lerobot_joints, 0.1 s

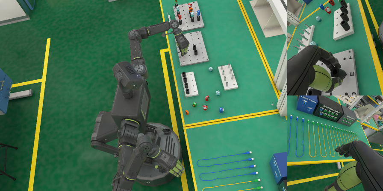R joints 143 81 -85 116 -88 115 -131, 317 -401 332, 0 0 -100, 94 -34 0, 96, tips 15 -12 123, 21 106 124, 4 106 125, -13 107 122, -28 104 102. L joints 86 109 -87 89 127 -80 -78, 271 554 65, 0 0 -100, -59 80 0, 16, tips 15 -31 124, 23 -62 126, 6 -61 125, -10 -43 56, -22 -42 51. Torso joints 280. Camera 519 -871 1750, -24 51 -83, 97 15 -19
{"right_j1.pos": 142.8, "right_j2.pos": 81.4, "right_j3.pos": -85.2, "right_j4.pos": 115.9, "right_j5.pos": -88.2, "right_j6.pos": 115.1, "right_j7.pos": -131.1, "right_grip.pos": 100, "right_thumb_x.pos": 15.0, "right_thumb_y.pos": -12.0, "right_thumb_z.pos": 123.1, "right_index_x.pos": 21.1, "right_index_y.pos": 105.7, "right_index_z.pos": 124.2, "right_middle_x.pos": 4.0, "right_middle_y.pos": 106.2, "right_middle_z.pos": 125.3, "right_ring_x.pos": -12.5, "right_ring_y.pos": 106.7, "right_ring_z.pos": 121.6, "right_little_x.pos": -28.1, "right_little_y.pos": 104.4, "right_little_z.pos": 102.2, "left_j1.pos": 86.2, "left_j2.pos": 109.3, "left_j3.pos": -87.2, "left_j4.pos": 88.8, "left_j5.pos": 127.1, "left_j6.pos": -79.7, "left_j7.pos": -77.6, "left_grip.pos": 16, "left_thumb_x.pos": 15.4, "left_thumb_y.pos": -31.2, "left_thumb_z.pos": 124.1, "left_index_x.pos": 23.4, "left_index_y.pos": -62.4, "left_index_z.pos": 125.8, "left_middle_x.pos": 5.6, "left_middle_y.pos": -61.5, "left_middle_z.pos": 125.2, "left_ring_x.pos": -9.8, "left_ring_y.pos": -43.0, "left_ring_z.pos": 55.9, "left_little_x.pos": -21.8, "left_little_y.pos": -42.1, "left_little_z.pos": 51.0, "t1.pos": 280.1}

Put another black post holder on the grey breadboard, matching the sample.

{"right_j1.pos": 142.8, "right_j2.pos": 81.4, "right_j3.pos": -85.2, "right_j4.pos": 115.9, "right_j5.pos": -88.2, "right_j6.pos": 115.1, "right_j7.pos": -131.1, "right_grip.pos": 100, "right_thumb_x.pos": 14.9, "right_thumb_y.pos": -11.9, "right_thumb_z.pos": 123.1, "right_index_x.pos": 21.1, "right_index_y.pos": 105.6, "right_index_z.pos": 124.2, "right_middle_x.pos": 3.9, "right_middle_y.pos": 106.2, "right_middle_z.pos": 125.3, "right_ring_x.pos": -12.6, "right_ring_y.pos": 106.7, "right_ring_z.pos": 121.6, "right_little_x.pos": -28.2, "right_little_y.pos": 104.3, "right_little_z.pos": 102.2, "left_j1.pos": 86.1, "left_j2.pos": 109.3, "left_j3.pos": -87.7, "left_j4.pos": 89.4, "left_j5.pos": 127.2, "left_j6.pos": -79.0, "left_j7.pos": -77.6, "left_grip.pos": 1, "left_thumb_x.pos": 17.2, "left_thumb_y.pos": -46.3, "left_thumb_z.pos": 119.1, "left_index_x.pos": 21.5, "left_index_y.pos": -52.0, "left_index_z.pos": 122.6, "left_middle_x.pos": 5.5, "left_middle_y.pos": -53.8, "left_middle_z.pos": 122.2, "left_ring_x.pos": -9.9, "left_ring_y.pos": -43.2, "left_ring_z.pos": 55.7, "left_little_x.pos": -21.5, "left_little_y.pos": -42.2, "left_little_z.pos": 51.1, "t1.pos": 280.1}
